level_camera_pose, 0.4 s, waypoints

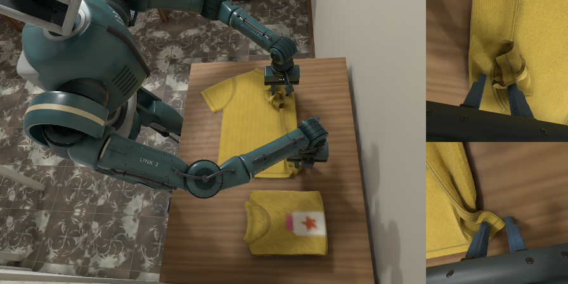R 140 903 349, 0 100 0, 100 0 -9, 28. L 97 899 624, 0 100 0, -100 0 9, 37. Base. Camera 921, -14 89 44, 99 16 0
R535726337500600500600500491028 L524725406500600500400500509037 B500500500

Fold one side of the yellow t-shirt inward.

R535726337500600500600500491020 L524725406500600500400500509027
